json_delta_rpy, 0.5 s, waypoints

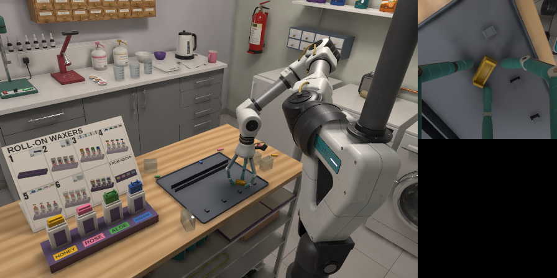R 95 -489 18, 0 0 -100, 41 91 0, 48, tips 0 -31 199, 26 15 199, -26 15 200. Base. Camera 395 517 811, -13 -86 -49, -99 11 6

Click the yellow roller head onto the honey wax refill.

{"arm": {"position": {"x": -1.6, "y": 0.7, "z": 0.1}, "rotation": {"roll": 0.0, "pitch": 0.1, "yaw": 1.9}, "thumb": {"thumb_x": 0.0, "thumb_y": -0.2, "thumb_z": 0.0}, "index": {"index_x": -0.6, "index_y": -0.3, "index_z": -0.1}, "middle": {"middle_x": 0.4, "middle_y": -0.8, "middle_z": -0.7}}}
